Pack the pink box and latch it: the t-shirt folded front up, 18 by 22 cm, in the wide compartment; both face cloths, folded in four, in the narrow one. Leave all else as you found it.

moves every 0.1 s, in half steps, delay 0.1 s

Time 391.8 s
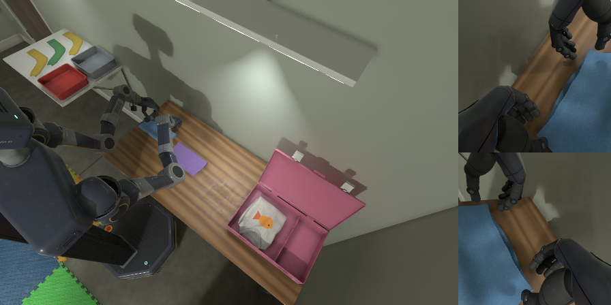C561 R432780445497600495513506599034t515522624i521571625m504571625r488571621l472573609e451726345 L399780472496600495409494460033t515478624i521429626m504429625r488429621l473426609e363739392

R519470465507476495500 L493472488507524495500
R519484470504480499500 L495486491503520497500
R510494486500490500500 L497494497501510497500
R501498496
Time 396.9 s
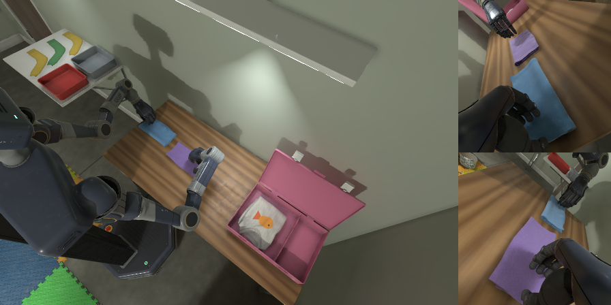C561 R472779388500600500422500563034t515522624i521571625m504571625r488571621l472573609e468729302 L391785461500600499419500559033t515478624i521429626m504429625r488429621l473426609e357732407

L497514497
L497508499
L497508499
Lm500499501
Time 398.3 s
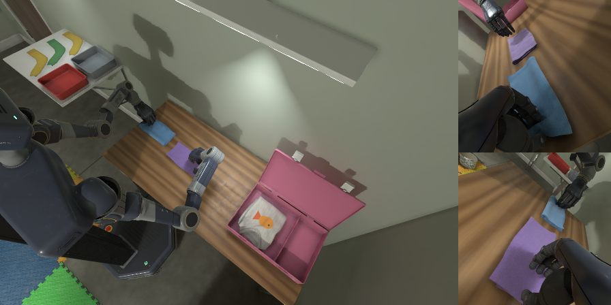C561 R472779387500600501422499563034t515522624i521571625m504571625r488571621l472573609e469729302 L392788461501600499420501559017t515470625i521438626m504437625r488436621l472436609e356732408

Lt500495500i500508499m500505500r500504500l500504500
Lt500494499i500501499m500505500r500504500l500504500
Lt500493499m500505500r500504500l500504500
Lt500492499m500505500r500504500l500504500
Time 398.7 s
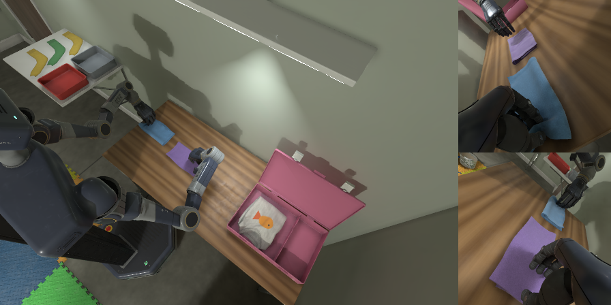C561 R472779387500600501422499563034t515522624i521571625m504571625r488571621l472573609e469729302 L392788461501600499420501559010t515467625i522443626m504442625r488441621l472441609e356732408

Lt500496499i499502500m500501500r500506500l500504500
Lt501492497i499505499m500502499r500506500l500504500
Lt501487496i499508498m500503498
hold
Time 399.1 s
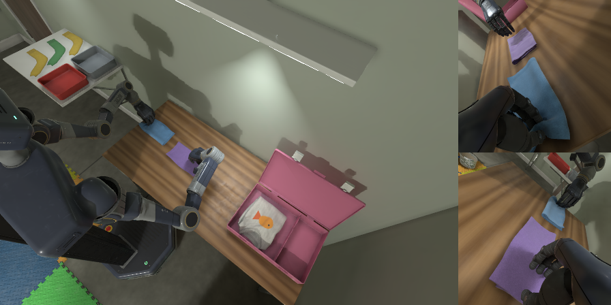C561 R472779387500600501422499563034t515522624i521571625m504571625r488571621l472573609e469729302 L391788461500600500420501559008t515466625i521442626m504444625r488447622l472446609e356732408

hold
Li500507498
L497504499t502487496m500504499
L497502497i500508498
L497496497r500501500
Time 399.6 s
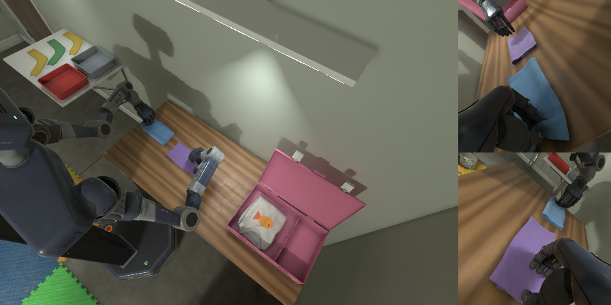C561 R472779387500600501422499563034t515522624i521571625m504571625r488571621l472573609e469729302 L391788461500600500420500559006t514464625i521443625m504444625r488449621l472447609e356732408

L499486496l500501500
L502474493t502487496e513498495
L507464491r500501500
L511462490t502487496
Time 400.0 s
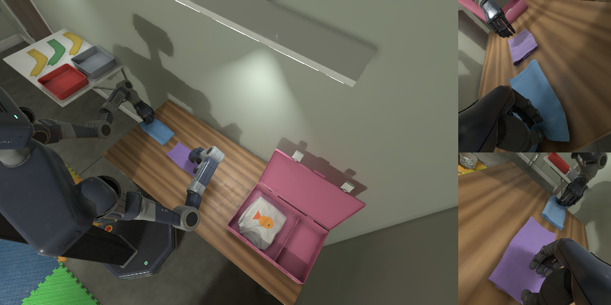C561 R472779388500600500422500563034t515522624i521571625m504571625r488571621l472573609e469730302 L392785461500600500419500559005t514464625i521444626m504444625r488450622l472448609e357733406

L512462487503500501500
L514462486
L518462485501502504500
L522464484
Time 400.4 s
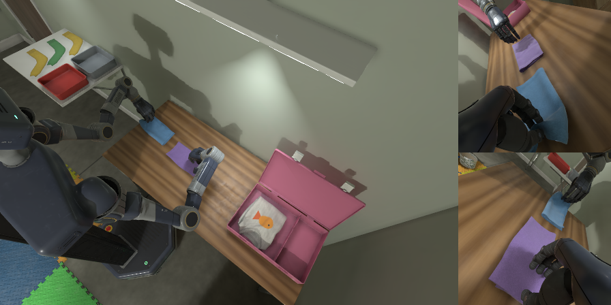C561 R472779388500600500422500563034t515522624i521571625m504571625r488571621l472573609e469730302 L394778459499600501420499559005t514464625i521444626m504444625r488450622l472448609e360733404

L523470481503500503500
L526474478503498503500
L527476475502500506500
L529480475502500506500
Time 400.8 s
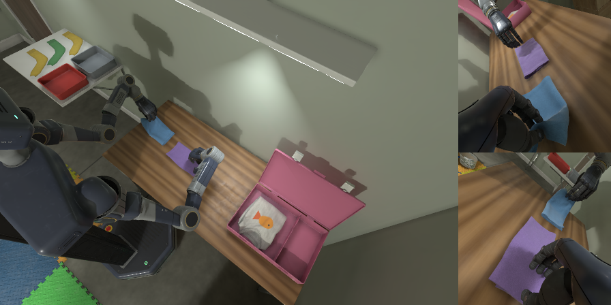C561 R472779388500600500422500563034t515522624i521571625m504571625r488571621l472573609e469730302 L400770455497600503420496559004t514464625i521444626m504444625r488450622l472448609e363733402

L532486476504500505500
L532498476504500505500
L531508474504500505500
L529516475504500505500i499507498
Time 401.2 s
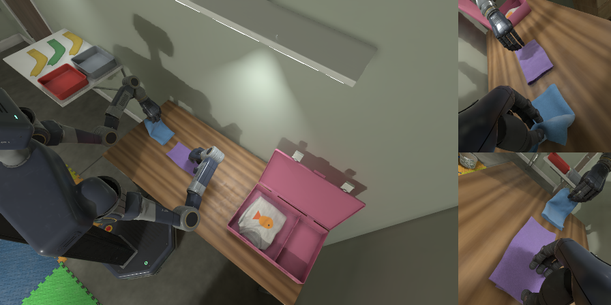C561 R472779388500600500422500563034t515522624i521571625m504571625r488571621l472573609e469730302 L407767449492600505420490559004t514464625i521444626m504444625r488450622l472448609e366734398

L528522477506500504500
L524526478504500505500m501504499
L520526480504500505500t502487496l501501500
L518526485503500503500m500505498r500501500
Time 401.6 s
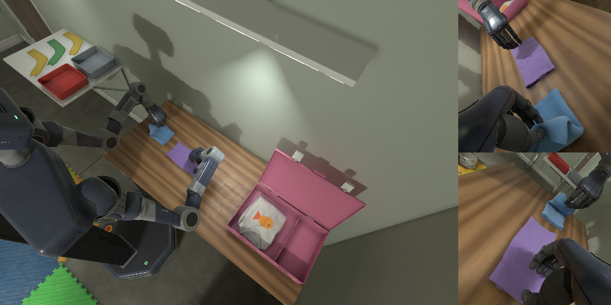C561 R472779388500600501422500563034t515522624i521571625m504571625r488571621l472573609e469730302 L413772445488599508421485559004t514464625i521445626m504444625r488450622l472448609e367735394

L514524486503500503500t502486496i499507497
L509518490
L506510494503500501500
hold
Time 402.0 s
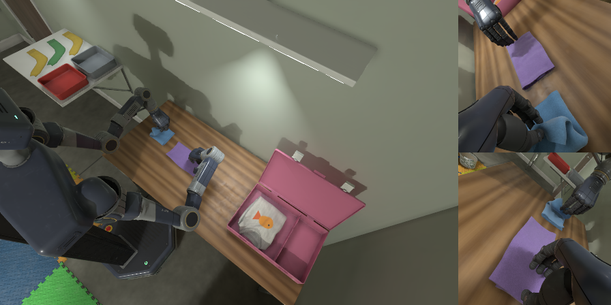C561 R472779388500600501422500563034t515522624i521571625m504571625r488571621l472573609e469730302 L417777442485598511421482559004t513463625i521445626m503445626r488451622l473449609e367736392

L499500498
hold
L497500499
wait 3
L496498501
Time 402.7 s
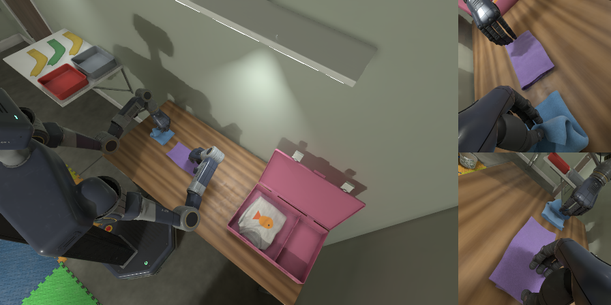C561 R472779388500600501422499563034t515522624i521571625m504571625r488571621l472573609e469730302 L417778442485598511421481559004t513463625i520445626m503445626r488451622l473449609e367736392

hold
hold
hold
L501500496501500504500
L504502494505500507500
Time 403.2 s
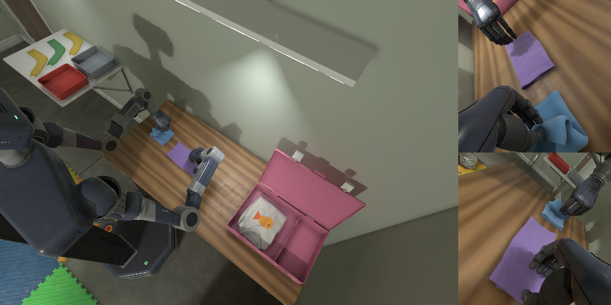C561 R472779388500600501422500563034t515522624i521571625m504571625r488571621l472573609e469730302 L417778442485598511421481559004t513463625i520445626m503445626r488451622l473449609e367736392

L507508491510500511500
L512512487512500515500
L514514486513500519500
L515512488515500518500
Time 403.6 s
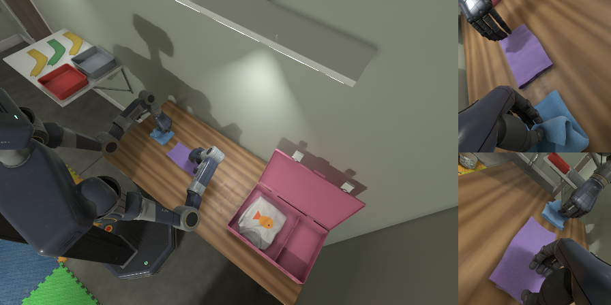C561 R472779388500600501422500563034t515522624i521571625m504571625r488571621l472573609e469730302 L419780440477596517423471557004t513464625i520445625m503445625r488451622l473449609e368736390

L509510490511500513500
L504506494507500508500i500507498
L501502497
hold
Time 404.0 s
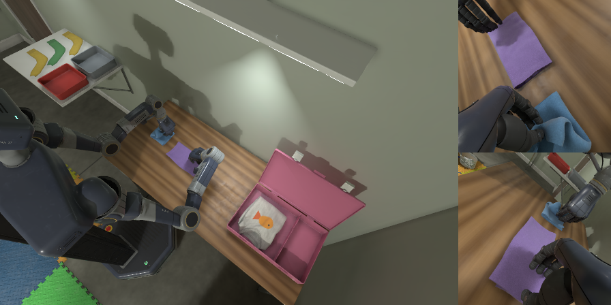C561 R472779387500600501422499563034t515522624i521571625m504571625r488571621l472573609e469730302 L421782439467591525427458554004t513464625i521445625m503445625r488451622l473449609e370736389

hold
hold
Lt502492497i500502499m501500499r499495501l498495501
Lt502503499i500492500m501492500r499485501l498487501
Lt501511499i500486500m501487500r500482500l500481500
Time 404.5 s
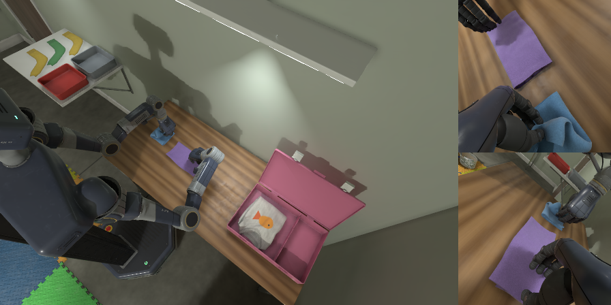C561 R472779388500600501422499563034t515522624i521571625m504571625r488571621l472573609e469730302 L421782439466591525427458554005t514464625i521445626m504444625r487449622l472447609e370736389

Lt501513500i500486500m500487500r501487500
Lr501491499
Lt500504500i500497500m500497500l500496500
Ll500498500
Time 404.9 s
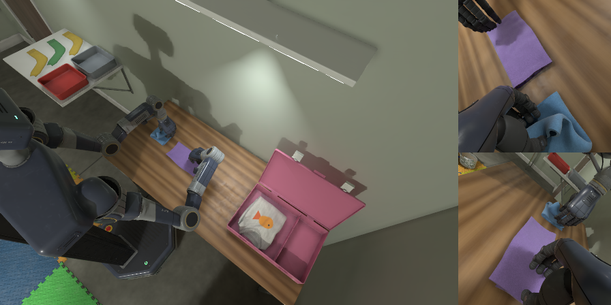C561 R472779388500600501422499563034t515522624i521571625m504571625r488571621l472573609e469730302 L421782439466591525427458554031t515476624i521430626m504430625r488432622l472430609e370736389

hold
hold
hold
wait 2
L499498498499500498500
